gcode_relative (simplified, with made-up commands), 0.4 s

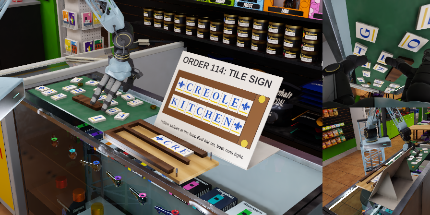R 516 370 51, -12 26 -96, -54 -83 -16, 44, tips 0 -35 158, 30 124 157, 0 33 160, -30 125 157. Camera 817 -1238 678, -7 92 -39, 100 8 1

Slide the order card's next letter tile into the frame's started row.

G91 G1 X9.1 Y8.0 Z-8.2 A0.0 B0.0 C0.0 S44.7
